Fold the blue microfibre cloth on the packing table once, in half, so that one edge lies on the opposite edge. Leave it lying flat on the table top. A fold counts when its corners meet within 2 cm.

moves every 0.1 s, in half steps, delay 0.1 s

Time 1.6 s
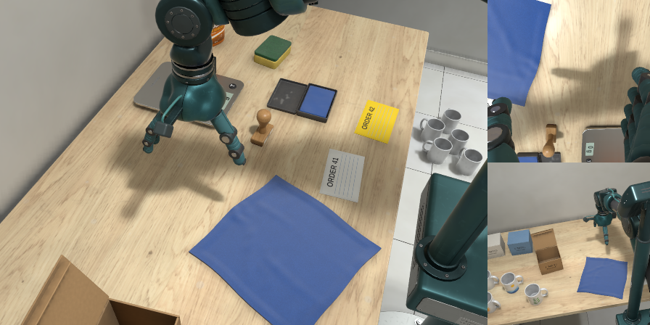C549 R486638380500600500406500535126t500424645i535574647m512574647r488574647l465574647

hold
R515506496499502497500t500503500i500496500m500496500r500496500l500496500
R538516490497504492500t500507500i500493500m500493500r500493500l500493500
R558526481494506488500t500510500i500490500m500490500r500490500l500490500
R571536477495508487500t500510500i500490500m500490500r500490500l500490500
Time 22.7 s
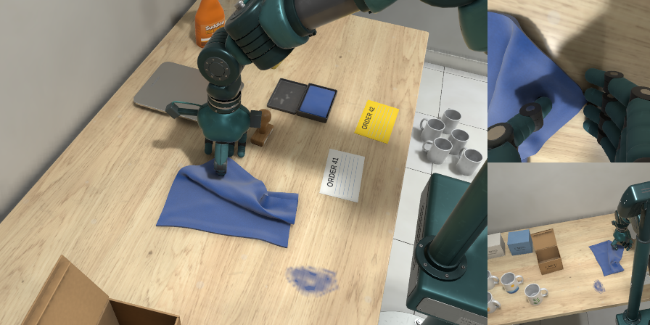C549 R497673404500600499508501600035t500472644i535524646m512525646r488524646l465525647

R501506494i500496500m500496500r500495500l500495500
R499506493t500504500i500496500m500496500r500495500l500495500
R499506493i500496500m500496500r500496500l500495500
R501506494t500504501i500496500m500496500r500495500l500495500
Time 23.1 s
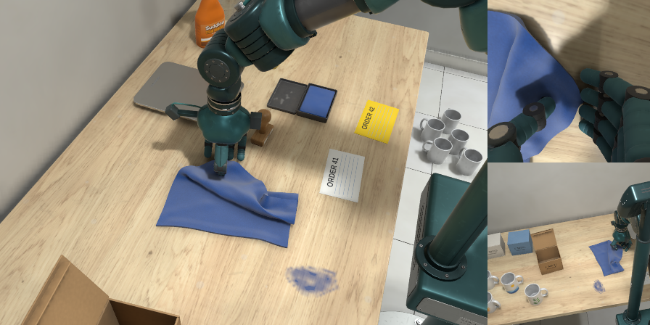C549 R497673402500600499508501600026t500476643i535520646m512521646r488519646l465519647

R501506494t500507501i500496500m500496500r500496500l500496500
R501506494t500504501i500496500m500496500r500495500l500495500
R500506496t500503501i500496500m500496500r500496500l500496500
R500506496t500503501i500496500m500496500r500495500l500495500
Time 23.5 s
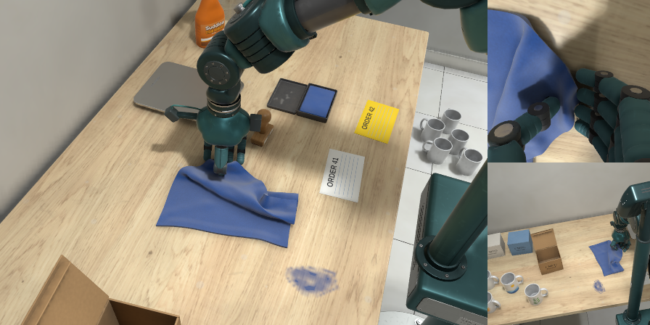C549 R497673401500600499508501600016t500481644i535515646m512516646r488514647l465514647

R500506496t500503501i500495500m500495500r500495500l500495500
R500506496t500503501i500495500m500495500r500495500l500495500
R500506496t500504501i500495500m500495500r500495500l500495500
Ri500495500m500495500r500495500l500495500
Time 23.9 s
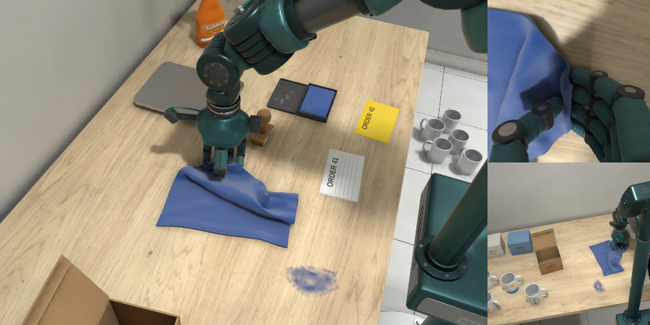C549 R496673400500600500508501600007t500485644i535510647m512511647r488509647l465508647

Rt500504501i500495500m500495500r500494500l500495500
Rt500499500i500495500m500494500r500493499l500495500
Ri500495500m500494500l500496500
Ri500495500m500493499r500496499
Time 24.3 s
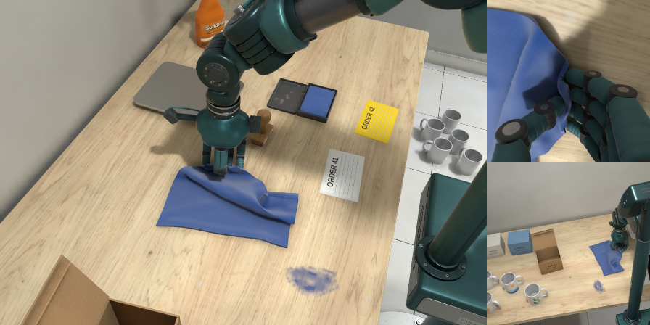C549 R496672400500600500508500600003t500486645i535505647m512508648r488506648l465503647

Rt500508498i500498499m500495498r500495498l500498499
Rt500518493i500495497m500492496r500491496l500494497
R501508498t500527486i500493495m500489494r500487494l500491495
Rt500528485i500493496m500487494r500485493l500491495
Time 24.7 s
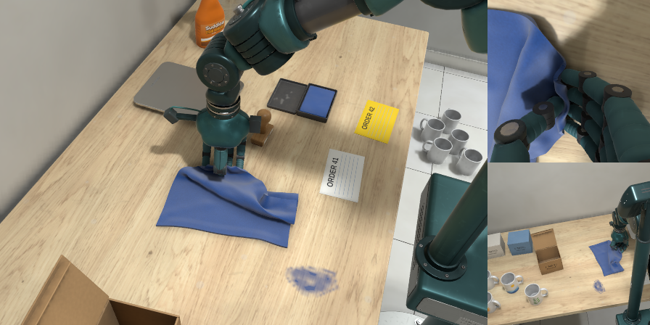C549 R496672400500600500508500600002t500486645i535500646m512506648r488505648l465499646

Rt500527485
hold
Rm500486493
hold
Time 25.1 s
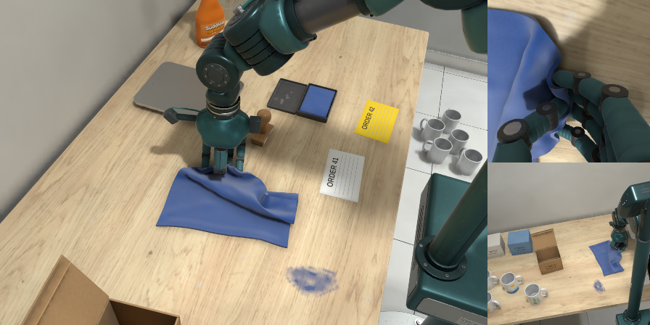C549 R496672400500600500508500600000t500489643i535494642m512507648r488506648l465491641

hold
R499492497500512500500
R495474491500526500500
R490456484496532500500
R487450476493534501500i500499500
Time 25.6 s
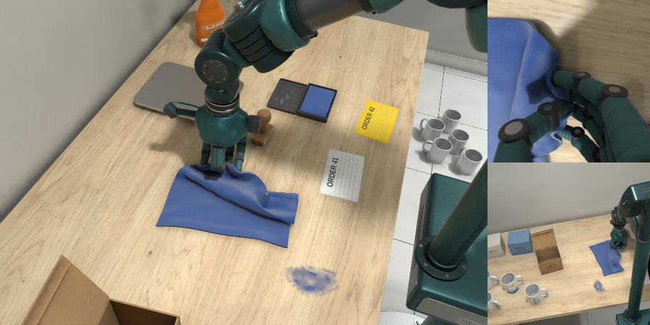C549 R496669399500600500520500598000t500491643i535493642m512508648r488507649l465491641

R484454470489532504500
R480462464486532502500m500485493r500483492
R475468459484532501500
R473476456484532501500
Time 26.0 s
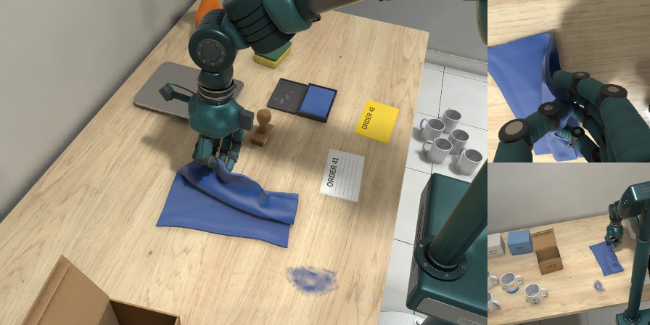C549 R492659391497600492544509590000t500492643i535493642m512508648r488507649l465491641

R472490453481532502500
R473504454482532500500
R478512463483532498500
R483514472486528497500
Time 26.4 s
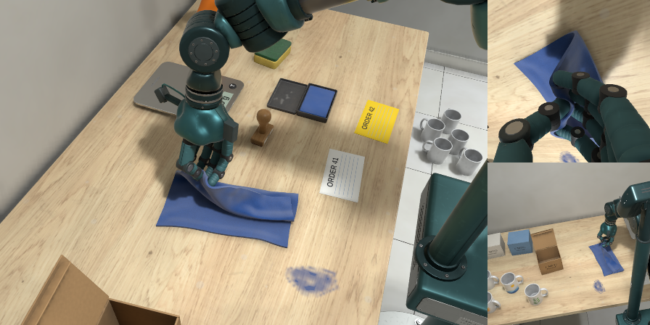C549 R486658381494598481563519575000t500492643i535493642m512508648r488507649l465491641

R493510488492518498500
hold
R500500500
hold
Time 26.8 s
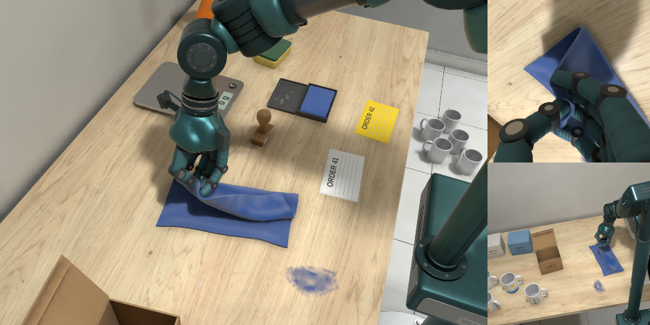C549 R484659379493597477571521567000t500492642i535493642m512508648r488507649l465491641

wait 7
R499500497
R494506490496506500500
R489514481492514498500
R486524478489516499500
R486530478489516499500
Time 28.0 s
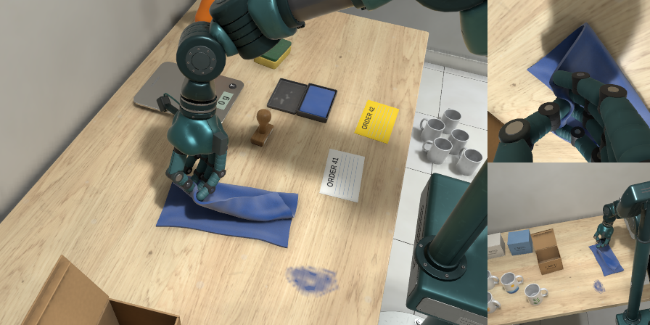C549 R483661377492596474575523563000t500492642i535493642m512508648r488507649l465491641

R490530484492516498500
R494526490495514497500t500521487
R495514496496508498500t500516492i500504501m500489495r500488494l500505502
R495504496t500506498i500510503m500495497r500495496l500511504
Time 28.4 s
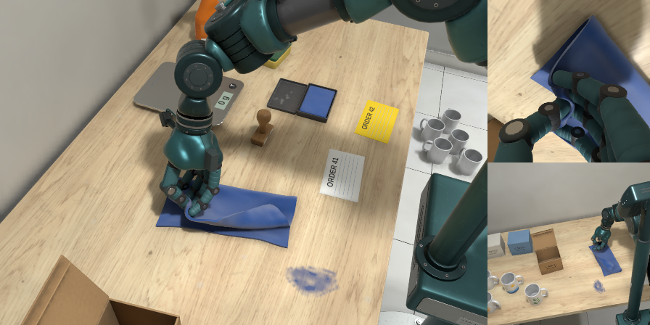C549 R481667373490595470581525552000t500492642i535493642m512508648r488507649l465491641

R495500497497500501500t500495502i500516504m500503499r500503498l500515504
R495500497t500497502i500512504m500500499r500500498l500514504
R495500497t500493502i500511502m500502498r500502497l500512502
R494500495498500499500t500489502i500510501m500505498r500505498l500511501
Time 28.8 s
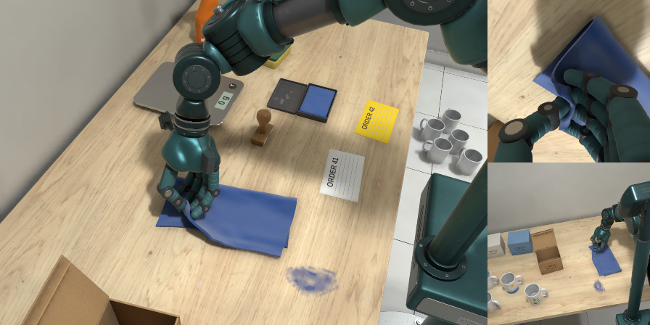C549 R480668372490594468582526551002t500491643i535505645m512511648r488511648l465504645

Rt500485501i500511500m500510498r500510498l500512500
Rt500484501i500512501m500513500r500512500l500512501
Rt500488500i500512501m500512501r500512501l500512501
Rt500489499i500512500m500511501r500511501l500512500
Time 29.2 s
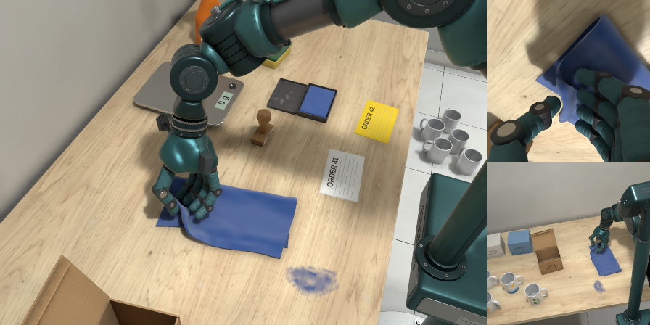C549 R479668371490594467582526551021t500479645i535517646m512518645r488518645l465517646

Rt500489500i500512500m500510501r500511501l500512500
Rt500488499i500514499m500511500r500511500l500512499
Rt500487500i500517500m500512500r500512500l500512500
Rt500487500i500519499m500512500r500512500l500512500
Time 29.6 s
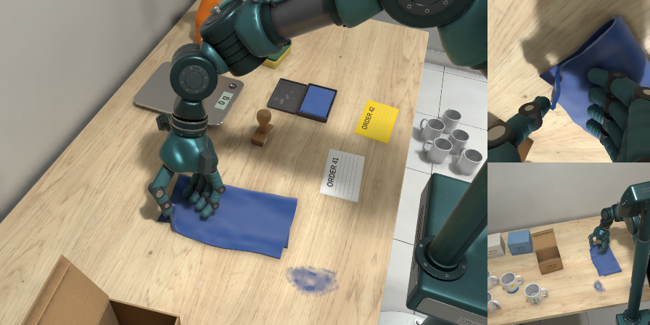C549 R479668371490594467582526551045t500468645i535530647m512531647r488531647l465531647

Rt500490500i500517499
Ri500514499
Ri500511500
Ri500508500
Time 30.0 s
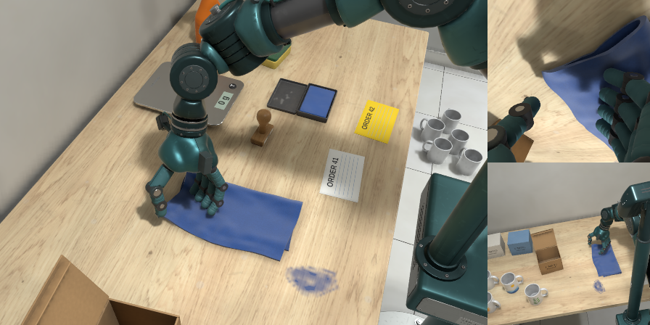C549 R479667371490594468582526551067t500457645i535545645m512542647r488542647l465542647

Ri500506501
Ri500504501
Ri500503501
Ri500502501
R497500496497500501500i500502501
R490496493495500502500i500501501
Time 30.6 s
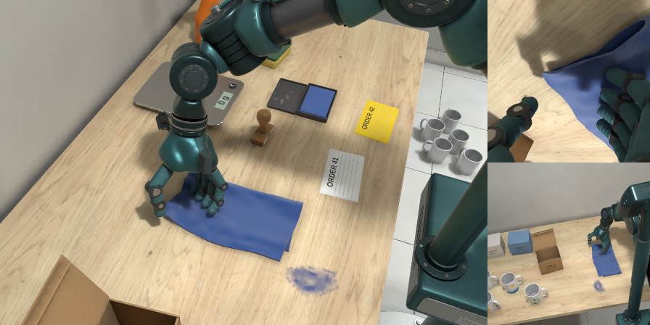C549 R479667371490594468582526551070t500455645i535547646m512543647r488543647l465542647

R485486490495500502500i500499501
R483472489495500502500i500497500
R486454491i500496500
R492438494i500496500
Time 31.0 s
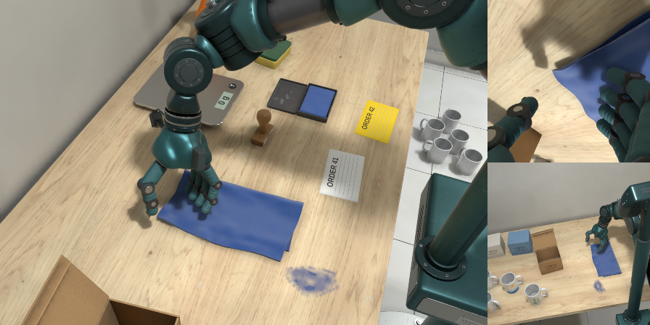C549 R476662369489593465582528550070t500455645i535547647m512543647r488543647l465542647

R498436499500500500500
R501444507503500499500i500498500
R506448519508500497500
R511450532513500495500
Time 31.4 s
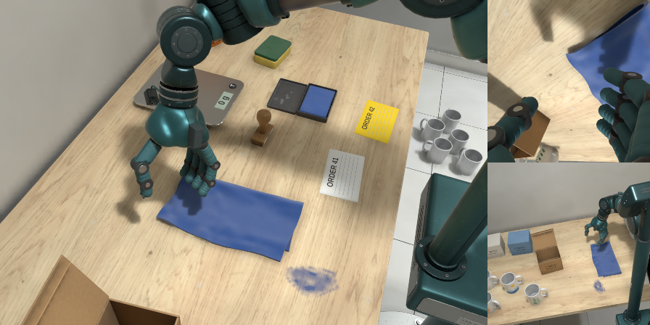C549 R476649370490594467582527550070t500455645i535544647m512543647r488543647l465542647

R515452543516500494500
R515462552519500494500
R516472559519500494500
R519480562518500495500
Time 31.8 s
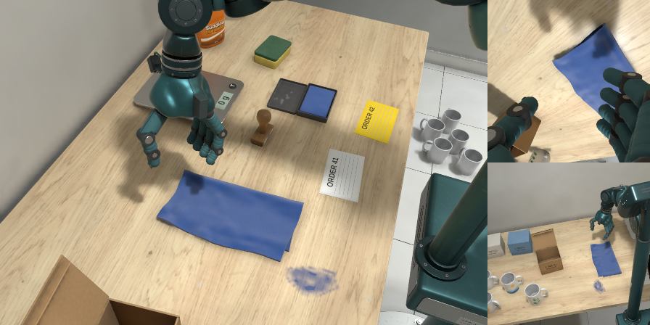C549 R479640380493597478583518553070t500455645i535544647m512543647r488543647l465542647

R517488557516500494500
R512492544516500494500
R507498528512500497500
R504500511
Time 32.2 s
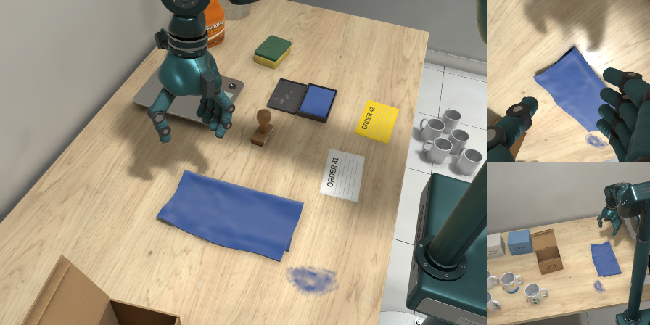C549 R482638391497599489583509555070t500455645i535544647m512543647r488543647l465542647

R501500503503500499500
hold
Rl500501500
R505504485497494505500t500496500i500503500m500504500r500504500l500504500
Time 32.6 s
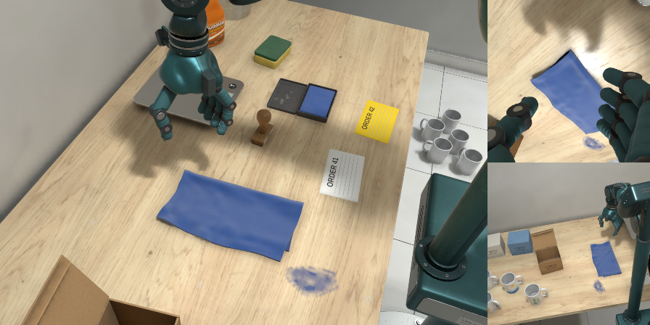C549 R482638392497600491583507555070t500455645i535544647m512543647r488543647l465542647

R517506464494486513500t500492500i500507500m500508500r500508500l500508500
R528508447490480520500t500490500i500509500m500510500r500509500l500510500
R534512434488478521500r500507500
R537516429486478520500
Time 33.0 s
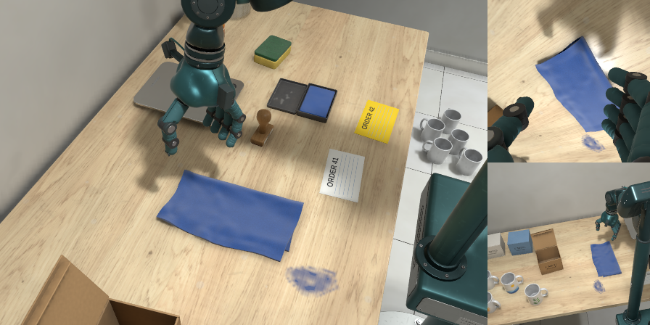C549 R486639384488598485575519563084t500449645i535551647m512551647r488550647l465551647

R537518429484480519500
R537522429482478518500
R536524431482478518500
R534526430481478517500
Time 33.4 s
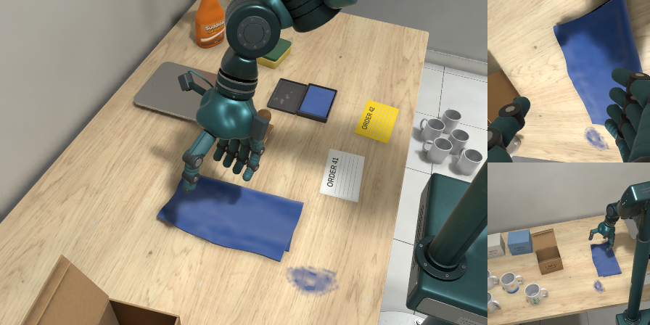C549 R494644368478593471561536571089t500446645i535553647m512553647r488553647l465553647

R534528430481478515500
R532532433482478514500
R532534433483478512500
R533538436481478511500
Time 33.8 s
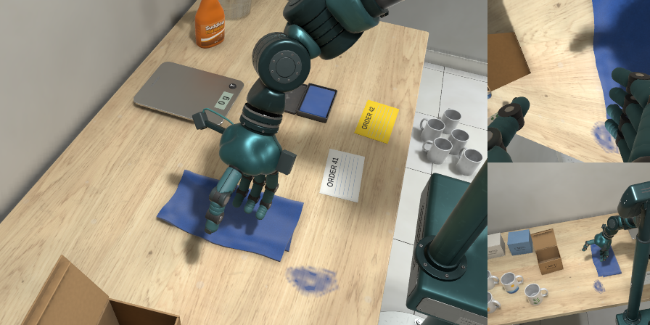C549 R501650353474586456544551574090t500445645i535553647m512553647r488553647l465553647

R532542438478476509500
R526538446480476508500
R518532458484478506500
R513522473489484504500
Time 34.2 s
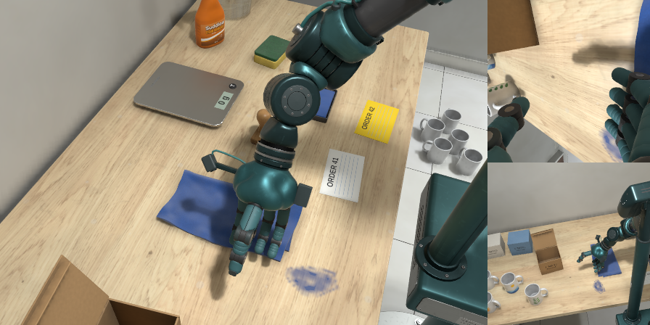C549 R508658339477577440527564572090t500445645i535553647m512553647r488553647l465553647

hold
R501502498500498500500
hold
hold
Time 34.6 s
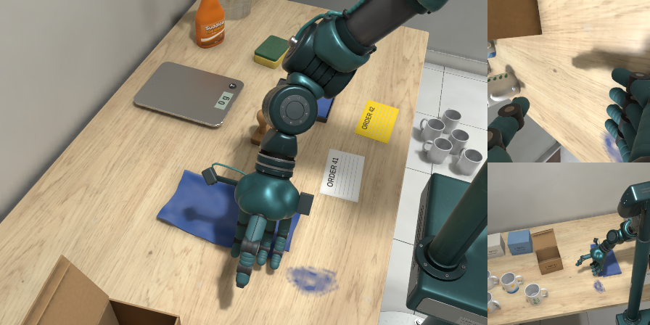C549 R509660337480575437522566571090t500445645i535553647m512553647r488553647l465553647

R498508504
R497520505503500499500
R497524507505500498500
R498522508
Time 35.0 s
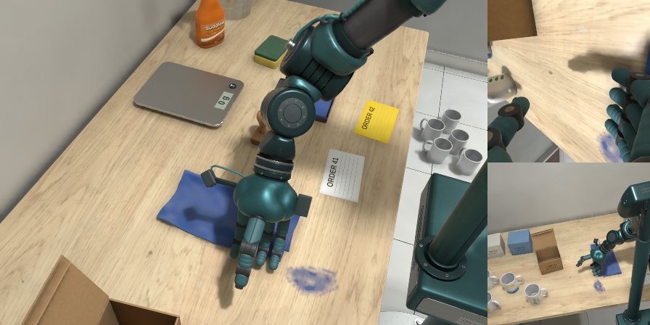C549 R509662338480576438523565572090t500445645i535553647m512553647r488553647l465553647

R504516511504500497500
R507508512505498498500
R508502511507496499500
R512502508507496499500
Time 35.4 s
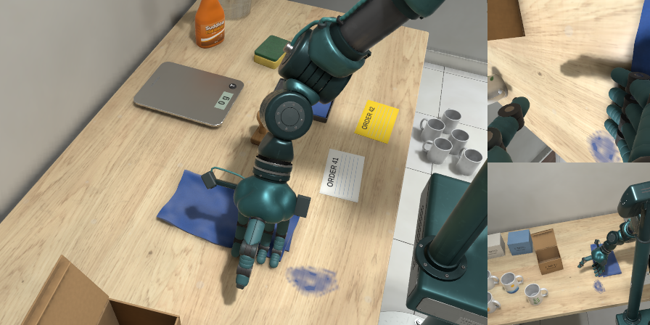C549 R509665340482578440523562575089t500445645i535552647m512553647r488553647l465553647

R513504506505496498500
R514502507505494498500
R511502505
hold
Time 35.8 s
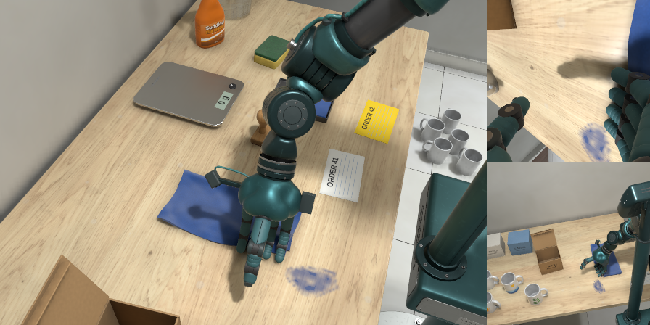C549 R512665342485581443520559578089t500445645i535552647m512553647r488552647l465552647

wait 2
R498500495498498499500r500501500
R496496489496498500500i500501499
R495496487493500501500i500502499l500502500
R495496487492502503500i500501500l500501500
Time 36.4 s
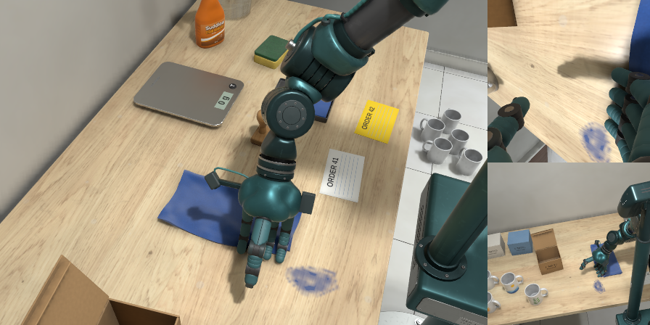C549 R512665341485580442520560578090t500445645i535553647m512553647r488553647l465553647

R495496491
Rl500499500
Ri500499500
hold
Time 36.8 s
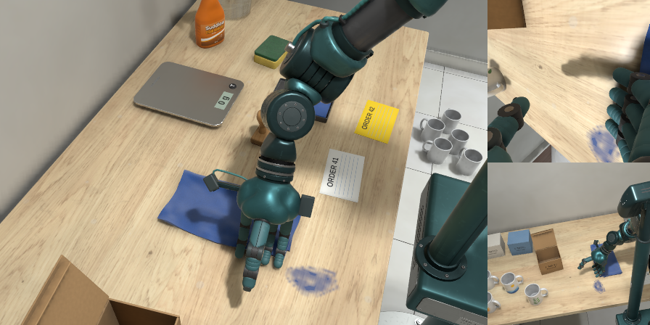C549 R511664339484578440520563575090t500445645i535554647m512553647r488553647l465553647

R501502503
R501504507503500499500
R501506512505498498500
R506504512505498498500
R511504510505498498500
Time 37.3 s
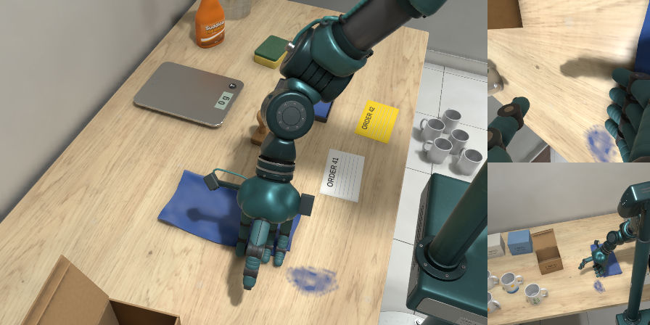C549 R511665340485579441520561577090t500445645i535553647m512553647r488553647l465553647

R514502509505496498500
R512502508505496498500
R508502506
R504500502
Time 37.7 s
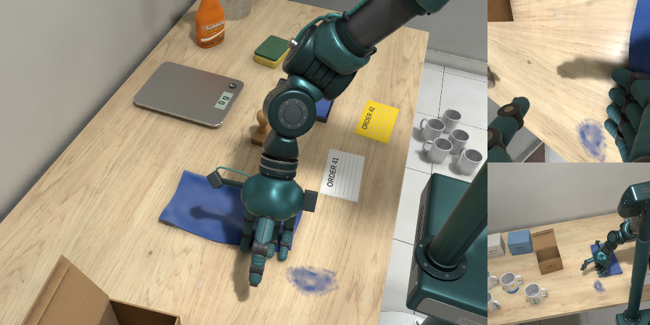C549 R514666342487582444519558579089t500445645i535552647m512552647r488552647l465552647

R499498493497500501500
R495496487495500502500
R494494484493500501500
R494494486493500501500
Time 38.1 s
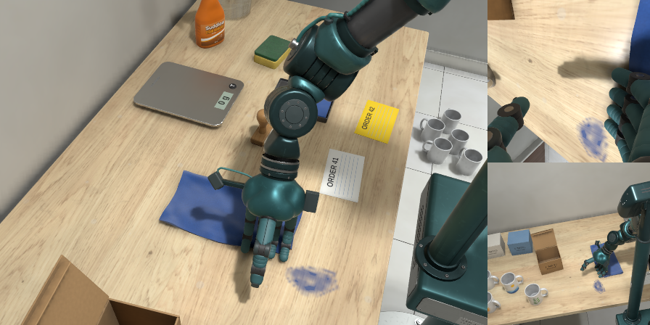C549 R514665341487581442518559579090t500445645i535552647m512553647r488553647l465552647

R495496491
hold
hold
hold
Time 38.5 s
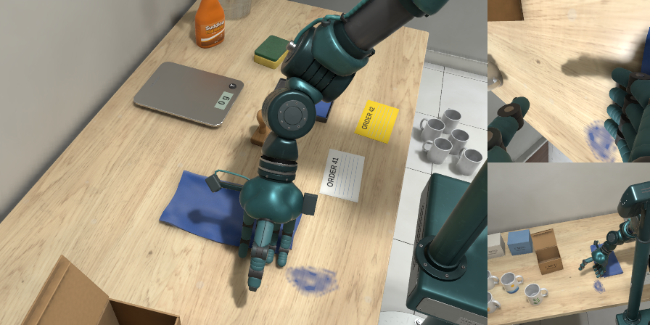C549 R513664339486579440518561577090t500445645i535552647m512553647r488553647l465552647

R500486500
R502472505502500501500
R506466519510502498500
R513470533515502496500
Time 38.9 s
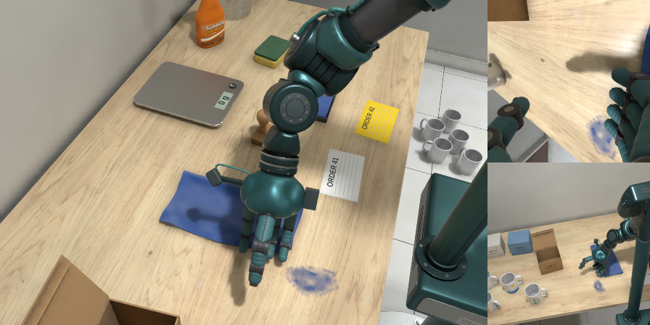C549 R513660340486580441518560578090t500445645i535553647m512553647r488553647l465552647

R519480547521502494500
R523494558523502493500
R522508560522502495500
R521516557521502494500
